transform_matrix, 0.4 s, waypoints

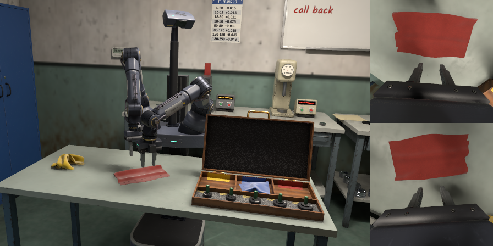R 433 -84 94, 9 7 -99, 64 -77 0, 44. L 561 21 94, -9 -7 -99, -63 77 0, 43. Base. Camera 1863 431 636, -95 -18 -24, -19 98 3
right matrix: 0.767 0.636 0.087 0.433 0.632 -0.772 0.066 -0.084 0.109 0.005 -0.994 0.094; gripper: 0.044
left matrix: -0.768 -0.635 -0.087 0.561 -0.631 0.773 -0.072 0.021 0.113 0.000 -0.994 0.094; gripper: 0.043
base: 0.000 0.000 0.000

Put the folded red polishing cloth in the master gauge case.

right matrix: 0.763 0.635 0.121 0.452 0.628 -0.773 0.096 -0.069 0.155 0.002 -0.988 0.027; gripper: 0.042
left matrix: -0.764 -0.634 -0.121 0.545 -0.625 0.774 -0.102 0.006 0.158 -0.002 -0.987 0.027; gripper: 0.046
